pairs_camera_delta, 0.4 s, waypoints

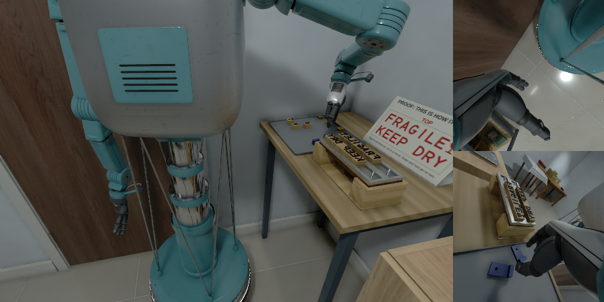R 388 -109 868, 2 85 52, -60 43 -67, 26, tips 15 18 124, 15 76 125, 7 43 74. L -415 309 906, -2 92 -40, 23 -38 -90, 96, tips 15 12 123, 21 -106 124, 4 -106 125. Base. Camera 1268, -3 -85 -52

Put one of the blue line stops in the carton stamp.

R: position x=+1 y=+23 z=+40 rotation rx=-0.4 ry=-16.7 rz=-10.6 grip=+1 thumb thumb_x=+0 thumb_y=-1 thumb_z=+0 index index_x=+0 index_y=+0 index_z=+0 middle middle_x=+0 middle_y=+0 middle_z=+0 | L: position x=+0 y=+0 z=+0 thumb thumb_x=+0 thumb_y=+0 thumb_z=+0
